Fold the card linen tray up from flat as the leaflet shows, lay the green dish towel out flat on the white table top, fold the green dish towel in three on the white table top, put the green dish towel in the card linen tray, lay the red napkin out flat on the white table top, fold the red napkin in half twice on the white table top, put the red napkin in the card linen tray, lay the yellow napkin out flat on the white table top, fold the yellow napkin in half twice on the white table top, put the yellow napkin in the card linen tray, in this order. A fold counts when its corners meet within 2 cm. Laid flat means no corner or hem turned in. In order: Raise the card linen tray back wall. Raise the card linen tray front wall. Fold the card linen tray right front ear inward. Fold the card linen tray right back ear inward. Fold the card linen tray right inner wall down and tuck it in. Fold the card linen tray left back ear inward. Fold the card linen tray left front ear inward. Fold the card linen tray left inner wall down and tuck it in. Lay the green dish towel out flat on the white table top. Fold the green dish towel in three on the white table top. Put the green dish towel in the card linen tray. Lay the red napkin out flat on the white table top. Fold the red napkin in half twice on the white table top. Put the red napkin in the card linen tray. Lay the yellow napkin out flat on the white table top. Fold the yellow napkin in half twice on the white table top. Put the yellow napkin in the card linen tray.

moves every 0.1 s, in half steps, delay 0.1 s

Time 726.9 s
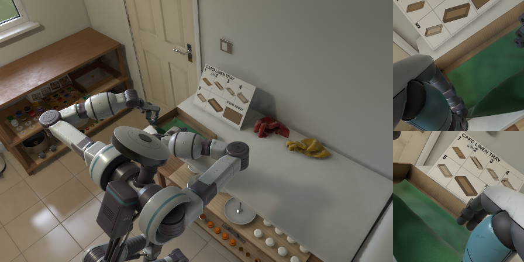C545 R450856587520594528556466576092t521502654i530614655m506615655e531808511 L411843619492599493426490434000t521455654i530437655m506438654e286792570

R501484496t500501500i500499500m500497500
R501488496t500502500i500499500m500499500
R501490496t500506500i500496500m500497500
R499490496t500502500i500498500e500488500
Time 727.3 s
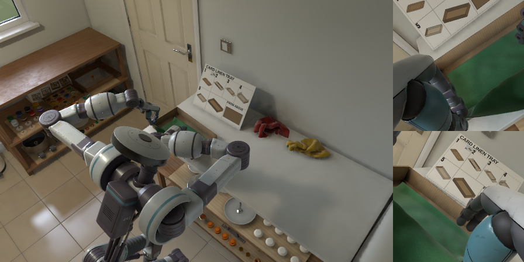C545 R450853586520594528556466576087t522505653i530612655m506613655e532807511 L411843619492599493426490434000t521455654i530437655m506438654e286792570

R497490496t500501500m500499500
R497490496t500506500i500496500m500496500
Rt500499500i500499500m500498500
hold
